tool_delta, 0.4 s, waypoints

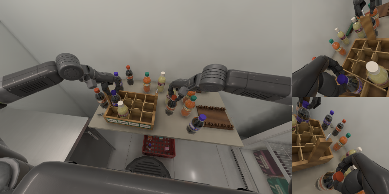R 152 399 334, 0 100 1, -50 -1 87, 21, tips 15 28 124, 23 63 125, 6 63 126, -10 43 56, -22 42 51. L -176 385 359, 0 100 1, -71 1 -70, 21, tips 15 -28 125, 24 -64 126, 7 -64 126, -10 -42 57, -22 -41 51. Head 7 50. Camera 1484, 0 77 64, 100 0 0

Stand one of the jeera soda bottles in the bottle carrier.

R500499500500500500486t501514496i499493498m500492497r500500500l501499501 L500501501500500500508t500505500i500494500m500494500r501502501l500501501
